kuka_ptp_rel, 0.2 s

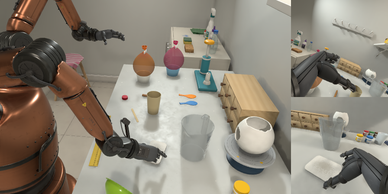R joints -4 65 -16 92 -40 -30 67, 621 -74 43, 15 63 -76, 97 -24 0, 60, tips 13 -10 103, 12 87 104, 5 37 62, -8 34 56. L joints 62 21 -3 119 97 79 -87, 386 433 294, 64 -74 -19, -77 -60 -23, 81, tips 13 10 103, 18 -89 104, 3 -89 105, -11 -90 102. Torso joints 104. Camera 625 -701 670, -5 85 -53, 100 8 3

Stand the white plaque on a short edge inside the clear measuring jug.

R: PTP_REL {A1 -0.38, A2 1.22, A3 -0.55, A4 0.01, A5 2.03, A6 -1.01, A7 -1.07}
R: GRIP(54.2)
R: SET_thumb({thumb_x -0.1, thumb_y 3.1, thumb_z 1.0})
R: SET_index({index_x 0.0, index_y -2.7, index_z 0.3})
